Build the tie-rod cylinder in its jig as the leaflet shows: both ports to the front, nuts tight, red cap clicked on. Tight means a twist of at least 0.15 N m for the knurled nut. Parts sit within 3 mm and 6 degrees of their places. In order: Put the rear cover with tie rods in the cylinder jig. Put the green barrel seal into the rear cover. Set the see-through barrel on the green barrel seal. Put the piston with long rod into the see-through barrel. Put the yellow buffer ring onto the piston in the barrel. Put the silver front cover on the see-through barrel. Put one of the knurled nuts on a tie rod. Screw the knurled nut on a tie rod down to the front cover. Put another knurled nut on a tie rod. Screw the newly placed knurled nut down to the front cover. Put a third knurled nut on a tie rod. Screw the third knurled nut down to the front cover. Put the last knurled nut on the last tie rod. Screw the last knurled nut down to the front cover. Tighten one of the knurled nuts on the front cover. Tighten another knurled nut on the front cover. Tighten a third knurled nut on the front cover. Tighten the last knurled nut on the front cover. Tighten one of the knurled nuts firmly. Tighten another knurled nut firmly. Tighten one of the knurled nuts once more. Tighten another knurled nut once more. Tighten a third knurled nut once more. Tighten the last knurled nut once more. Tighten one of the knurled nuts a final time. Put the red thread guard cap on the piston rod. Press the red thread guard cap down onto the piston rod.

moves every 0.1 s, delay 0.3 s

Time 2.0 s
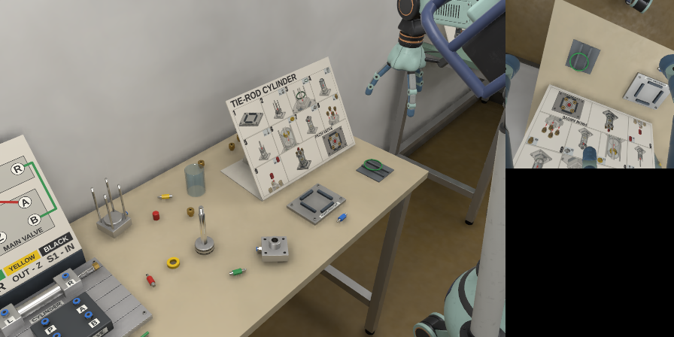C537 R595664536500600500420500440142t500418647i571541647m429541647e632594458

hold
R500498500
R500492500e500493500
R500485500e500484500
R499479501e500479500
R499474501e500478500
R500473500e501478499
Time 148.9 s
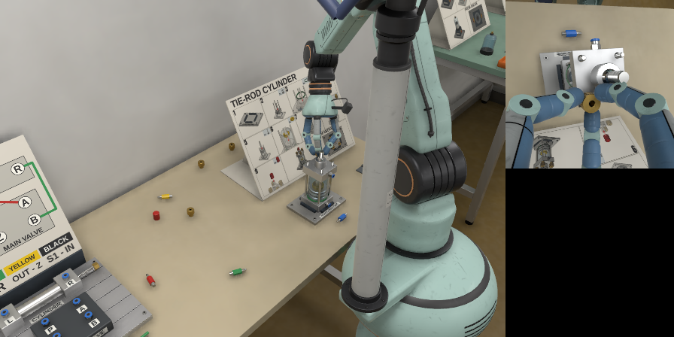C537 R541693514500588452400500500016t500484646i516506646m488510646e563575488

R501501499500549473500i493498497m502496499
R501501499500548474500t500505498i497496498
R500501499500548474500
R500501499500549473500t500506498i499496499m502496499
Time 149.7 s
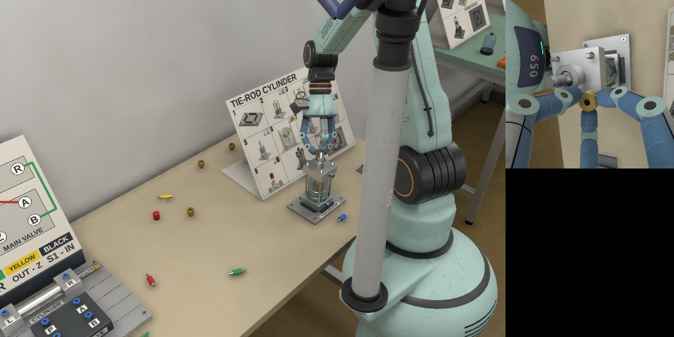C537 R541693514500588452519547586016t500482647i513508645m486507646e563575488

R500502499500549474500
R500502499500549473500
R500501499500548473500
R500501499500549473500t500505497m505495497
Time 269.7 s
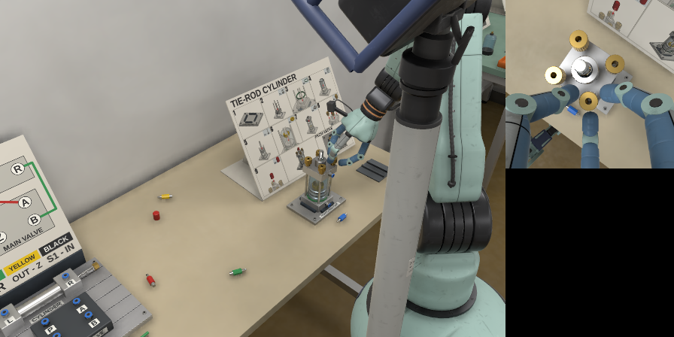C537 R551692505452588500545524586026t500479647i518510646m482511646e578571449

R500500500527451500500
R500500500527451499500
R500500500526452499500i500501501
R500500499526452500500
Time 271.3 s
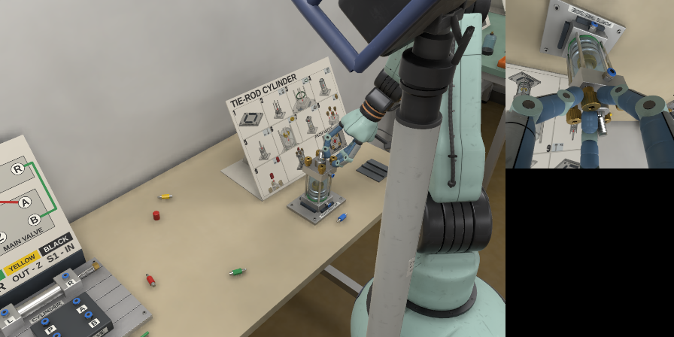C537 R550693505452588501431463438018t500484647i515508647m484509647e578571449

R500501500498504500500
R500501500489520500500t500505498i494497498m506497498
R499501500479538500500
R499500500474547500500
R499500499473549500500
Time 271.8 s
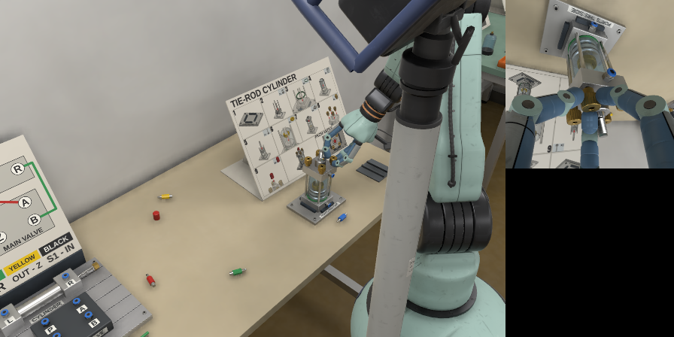C537 R550693505452588501427461443016t500485646i514508646m485509646e578571449

R499501499473549501500i491497496m504496498
R499500500473550501500
R499500500473550501500
R499500500473549501500
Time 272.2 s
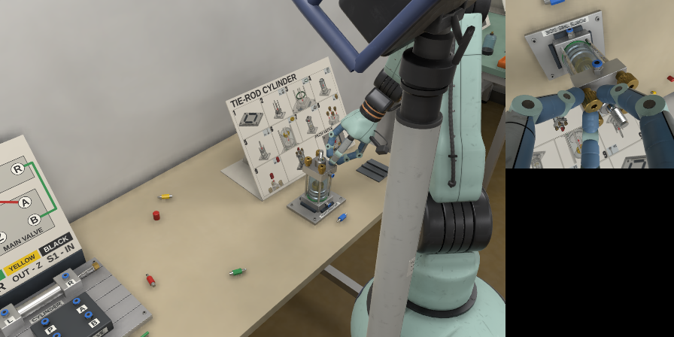C537 R550693505453588501413453517016t500485646i516508647m487509646e578571449

R499500501474548501500
R499500501473549500500i489501496
R500500501473548500500i488503496m503495498
R501500501474549500500m502492498
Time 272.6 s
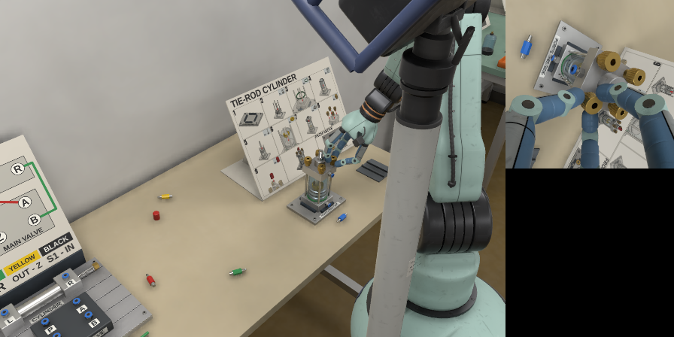C537 R550693505452588501454474585016t500485646i516505647m486509646e578571449

R501501501473550500500i489505497
R500501501474548501500
R500501501473549501500
R500501500473549501500
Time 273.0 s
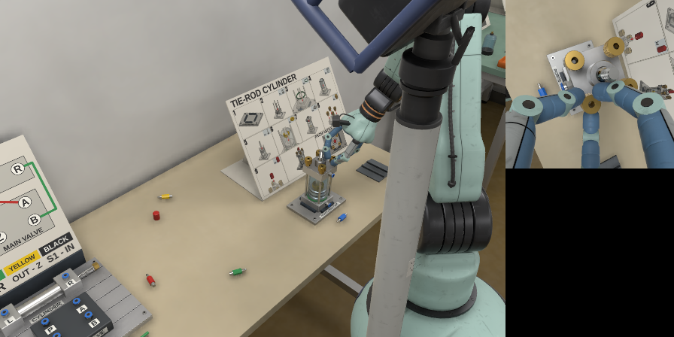C537 R550693505453588501524512596016t500485646i516503646m485509646e578571449

R500501500474548500500i494498497m504496498
R500500500474548500500
R500500501474549500500m502499500
R500501502473550500500i487499496m503500499
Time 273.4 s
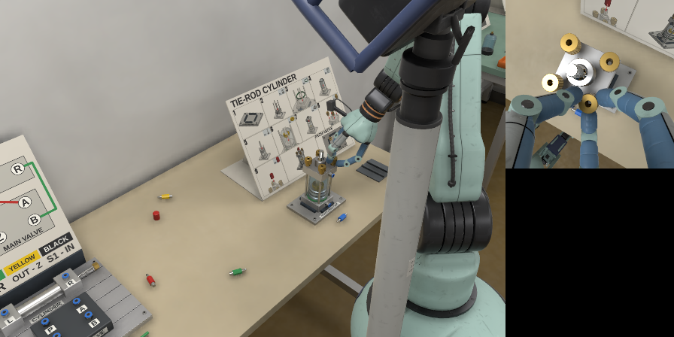C537 R550693505452588500578542546016t500483647i513509646m486507646e578571450

R500502501473549500500m506500498
R501502500474548500500t500504499i492497497m508499497
R501502499474549500500
R500501499474548501500i493500498m508498496
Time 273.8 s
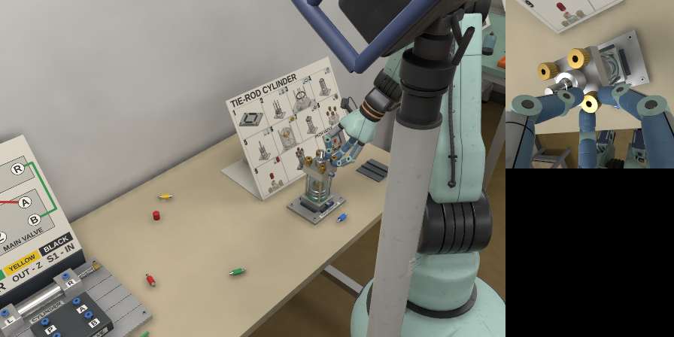C537 R550693505452588500582545465016t500485646i514509646m485505646e578571449

R499500499473548501500
R499501499473549500500
R499501499473549500500m508494495
R499500499475546501500t500502499i495501499m506495497
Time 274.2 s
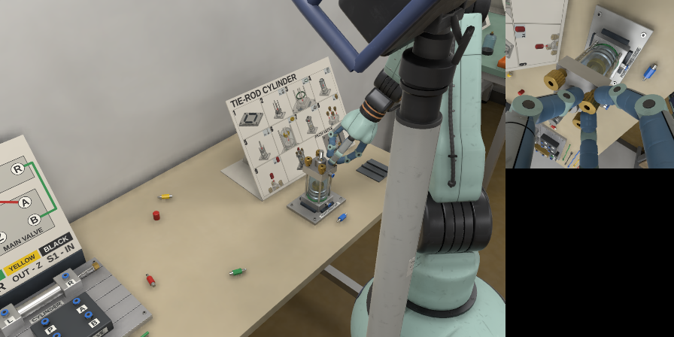C537 R550693506452588501533519407016t500485647i514506646m484509647e578571449

R500498500485529501500t500501499i499499499m501498499
R501497500496507500500t500499500i501499500m498500501
R501498500510481500500t500497500i503500499m496501500
R501500501521461500500t500496500i504501500m495502500
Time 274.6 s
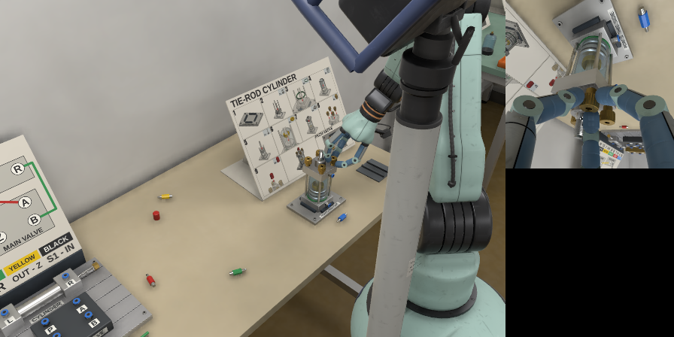C537 R550693505452588501467483407017t500485647i514508646m485510647e578571449

R500500500525454499500
R500500500526452499500t500497500i502502500m498500500
R500500500527451500500m500499500
R500500500526452500500i500502501
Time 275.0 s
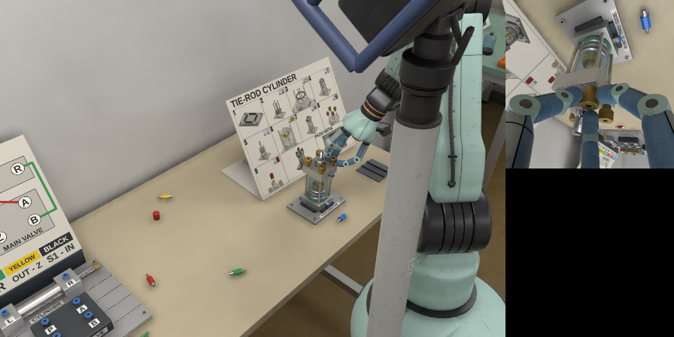C537 R551692505452588501510506401025t500480647i518508646m481512647e578571449

R500500500526452499500
R500500500526452499500
R500500500526452500500
R500500500526451500500
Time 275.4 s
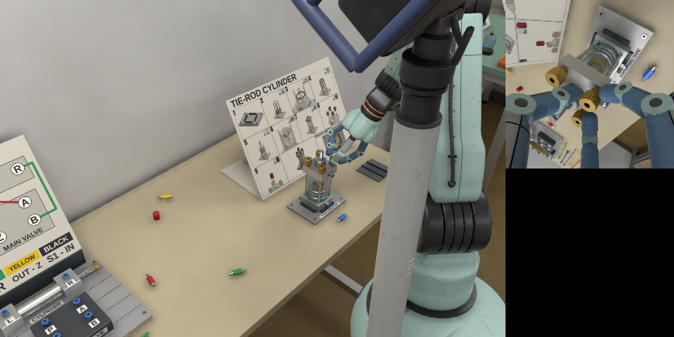C537 R551692505453588501571539442027t500479647i518510647m481511647e578571449

R500500500527451500500
R500500500527451500500
R500500500526451500500
R500500500526452499500
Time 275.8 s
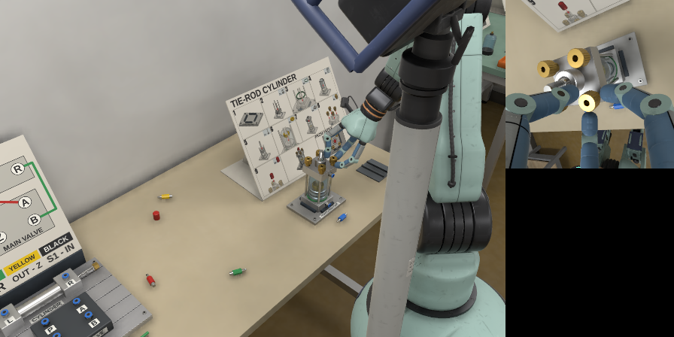C537 R551692505452588501588547510026t500479647i518510647m481511647e578571449

R500500500526453499500
R500500499526452500500
R500500500526451500500
R500500500527451499500
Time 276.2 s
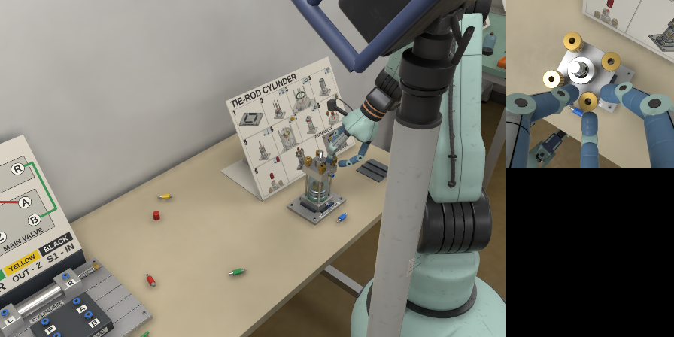C537 R551692505452588501553528580026t500479647i518510647m481511647e578571449

R500500500526452499500
R500500500526452500500
R500500500526452500500
R500501499526452499500i502500500
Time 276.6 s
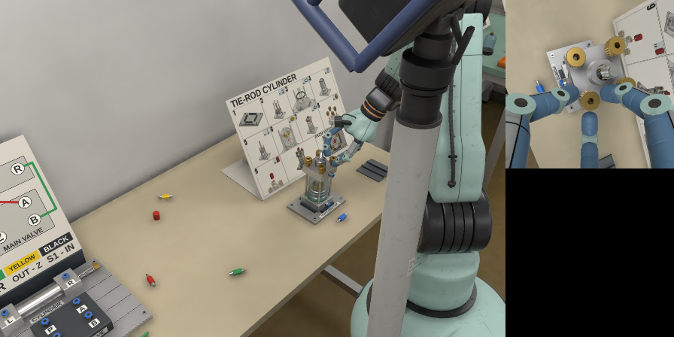C537 R551692505452588501475485596026t500479647i518510647m481511647e578571448

R499500500527451499500
R500500500526451499500i501500500
R500500500526452499500
R500500500526452500500
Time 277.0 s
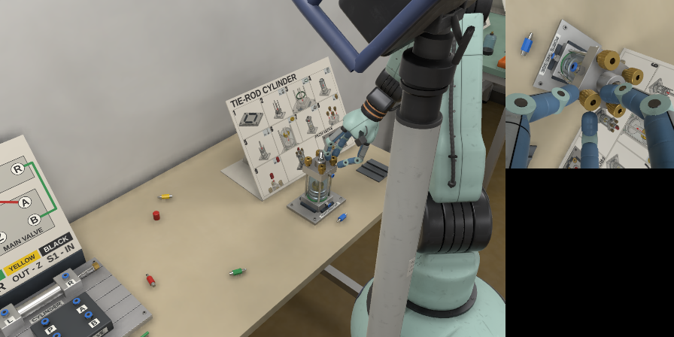C537 R551692505452588501426459553027t500479647i518511647m481511647e578571449

R500500500526452500500
R500500500525455499500t500505500i495497500m505497500
R499502500516471499500
R499503500t500505500i495497500m505497500
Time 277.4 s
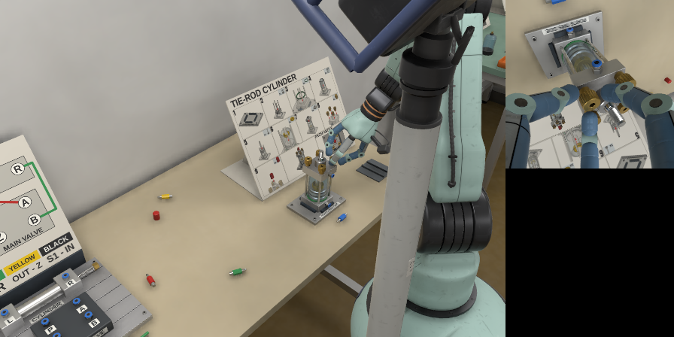C537 R551692505452588501418455464027t500479647i519511647m481511647e578571449

R499503500t500502499i497498498m504498498
Rt500504498i495497497m506496497
Ri494497497
Ri495498498m506496497
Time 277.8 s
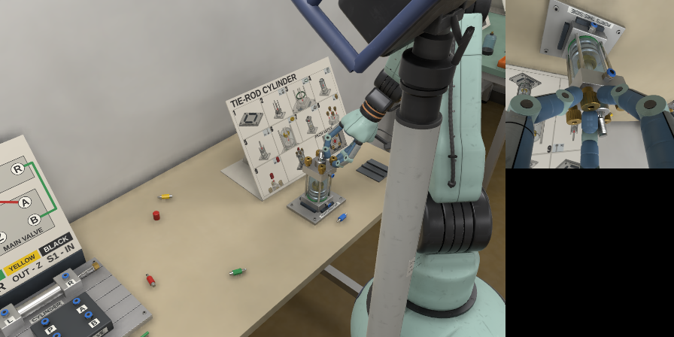C537 R550693505452588501430463438018t500484647i515508647m485509647e578571449

R500501500498503500500
R500501500489520500500
R500501500479539501500
R500501500474548501500
R499501499473550501500
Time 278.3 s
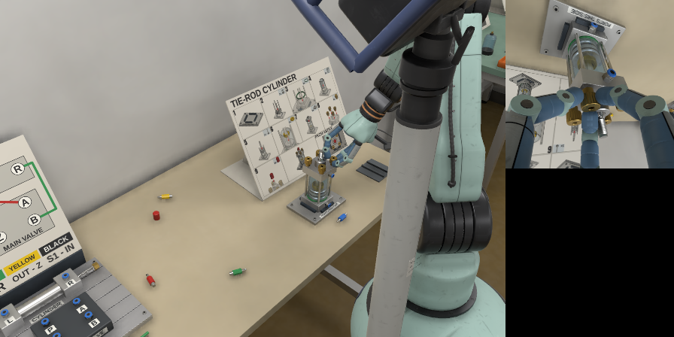C537 R550693505453588501427461443017t500484646i514508646m485509647e578571449

R499500499473548500500
R499500500473548501500i493498496m504496498
R499500500474549501500
R500500500474549501500
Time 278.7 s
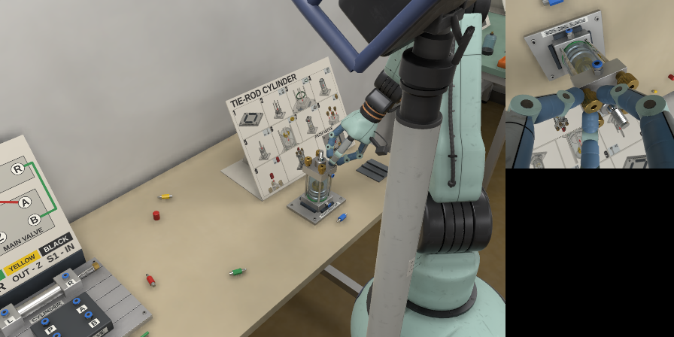C537 R550693505452588501414453519016t500485646i515508647m486508646e578571449

R500499500474548501500
R500500501473549501500t500503499i493500497m502498499
R500501501473548501500i491503497m503496498
R500501501473549500500i490504497m503495498
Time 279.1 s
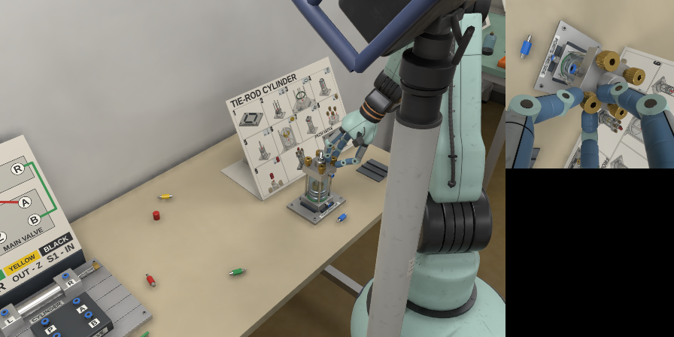C537 R550693505452588501454474585017t500484646i517506646m487509646e578571449

R500501501474548500500
R499501500474548500500i491500497m502496499
R499501499474548501500t500505498i494497498m502497500
R499500500473549501500
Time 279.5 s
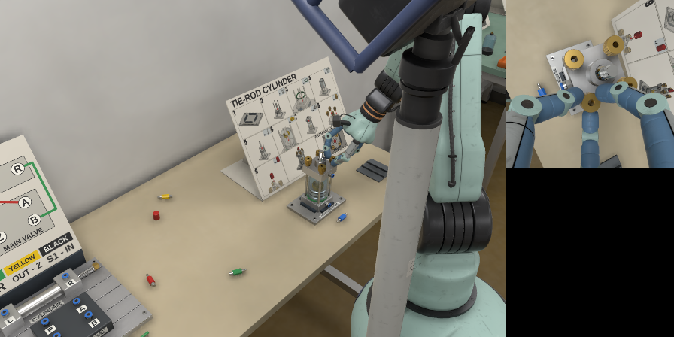C537 R550693505452588501524512596016t500483647i515508646m487508645e578571449

R499500500473548501500i498495498
R499500500474548500500
R499501500474548500500
R499502501474548501500
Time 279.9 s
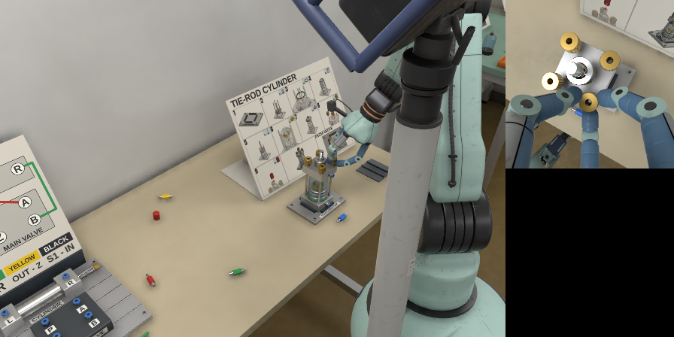C537 R550693505452588501582545536016t500483647i513509646m487508646e578571449

R500502500474548500500
R500502500473549500500
R500501500474548500500
R500501500474548500500i496500500m503497498
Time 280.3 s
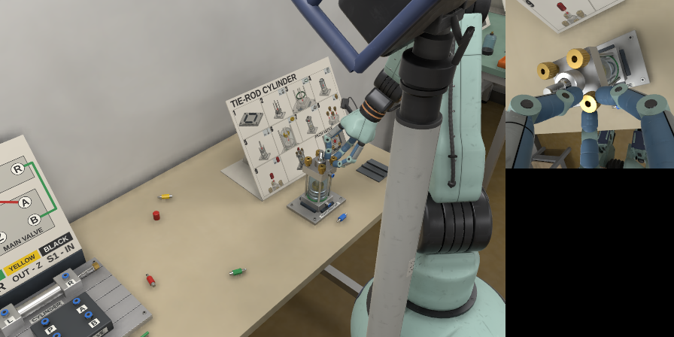C537 R550693505452588501582545465016t500484647i514507645m486508647e578571449

R499501499473549500500
R499501499474548501500t500505497i497502500m504495496
R499501500474548501500
R499501500476544500500t500503499i497501500m504495498
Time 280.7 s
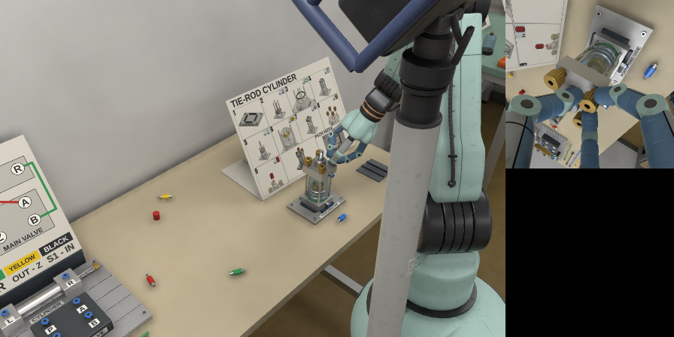C537 R550693505453588501524514404016t500484646i514506645m485509647e578571449

R500499500484529500500t500500501i499499500m502499500
R501498499496507500500t500498501i501499500m500501501
R501499500510481500500t500496500i503500499m497501500
R501499500520462500500t500496500i503501499m496502500
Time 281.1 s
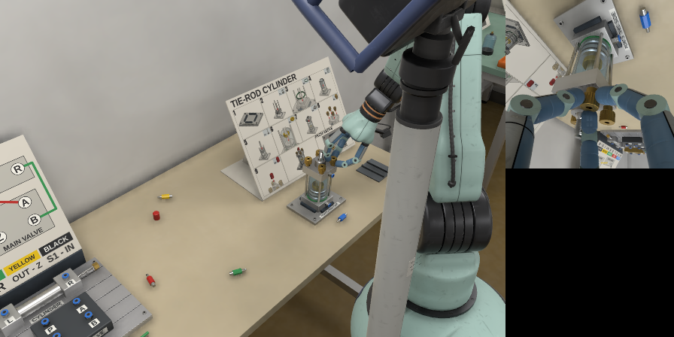C537 R550693505453588501468484407016t500485646i514507646m485509647e578571449

R501500500525454500500
R500500500527451500500t500498500i501502501
R500500500527451499500i501502501
R500500500527451499500t500499500i501502501m500500499
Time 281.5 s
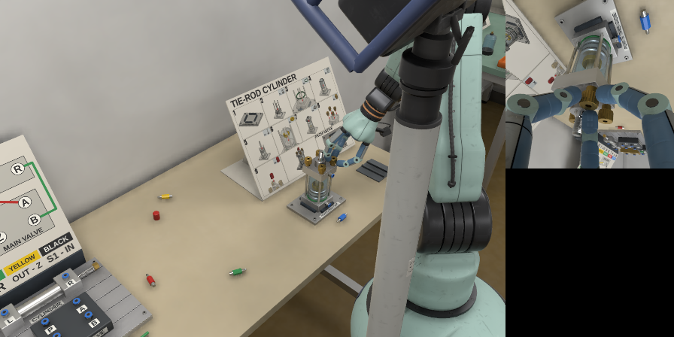C537 R551692505452588501501501400023t500480646i517507645m482511647e578571449

R500500500526451500500
R500500500526451500500i501502500
R500500500526452500500
R500500500527452500500i500501500
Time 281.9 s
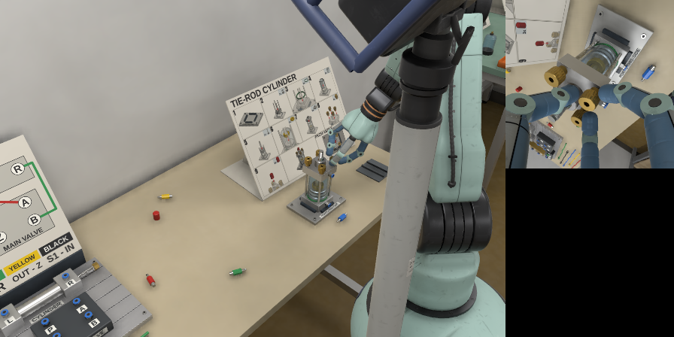C537 R551692505452588501566536434026t500479646i518509646m481511647e578571449

R500500500526452500500
R500500500526451499500
R500500500526452499500
R500500500527451500500
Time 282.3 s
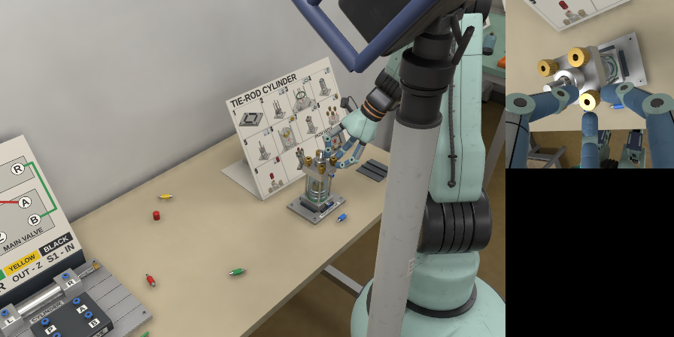C537 R551692505452588501587548510027t500479646i519511646m481511646e578571449

R500500500526452500500
R500500500526451500500
R500500500526452500500
R500500500526452500500
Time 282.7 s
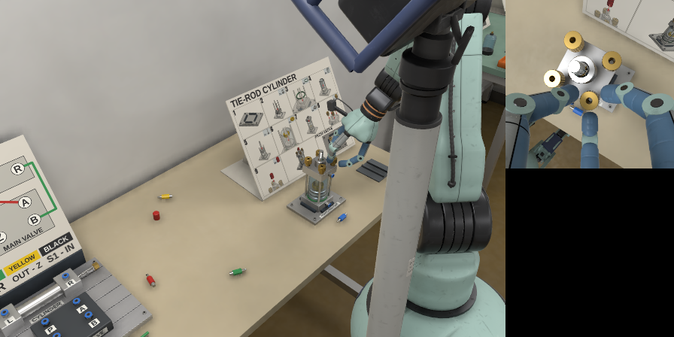C537 R551692505452588501553528580027t500479646i518511646m481511646e578571449

R500500500526452499500
R500500500527451499500
R500500500527451500500
R500501500526452500500i501499501
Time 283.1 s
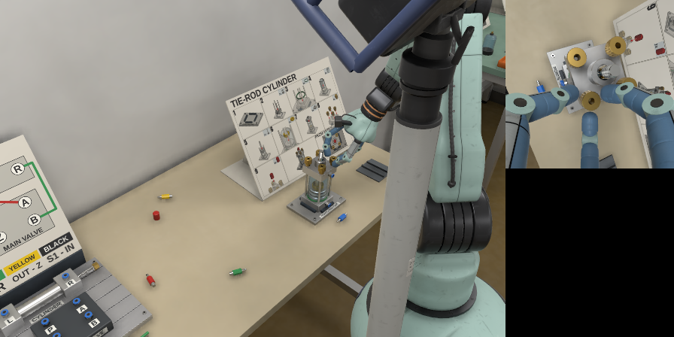C537 R551692505452588501484491598027t500479646i518511646m481511646e578571449

R500501500526452499500
R500500500526452499500
R500499500526451499500
R500500500526452500500
